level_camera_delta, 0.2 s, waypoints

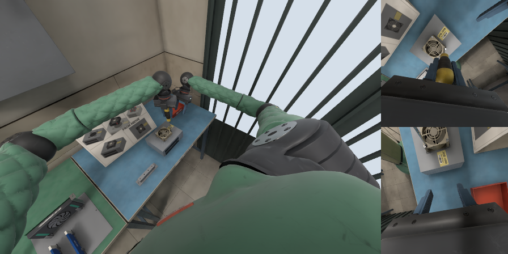R -71 608 653, -25 91 -34, -81 0 58, 60. L -129 517 520, -1 100 0, 100 1 -9, 29. Base. Head -38 50. Camera 771, 0 77 64, 100 0 0

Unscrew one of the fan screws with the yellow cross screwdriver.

R500500500 L501502501499495499471 B500500500
